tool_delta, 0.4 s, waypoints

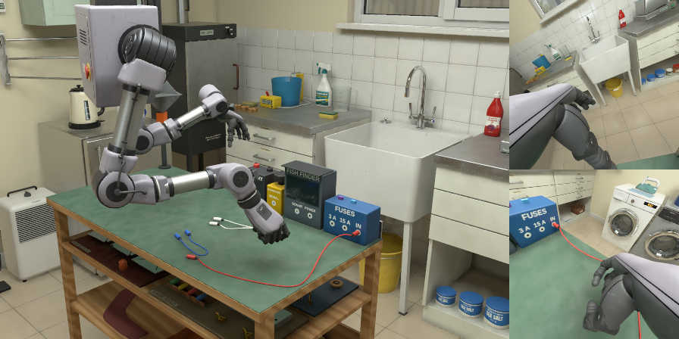R 41 666 1384, -3 91 41, 85 24 -46, 14, tips 16 26 108, 23 67 110, 5 43 74, -11 40 66, -27 38 60. L -65 553 2021, 16 99 -7, -52 2 -86, 96, tips 15 12 123, 26 -105 124, 5 -106 125, -16 -106 122, -40 -102 103. Base. Camera 741, 0 32 95, 100 0 0

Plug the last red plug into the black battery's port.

R386394509503502450501t500500500i500500500m500500500r500500500l500499499 L500500500500500500500 B500500500
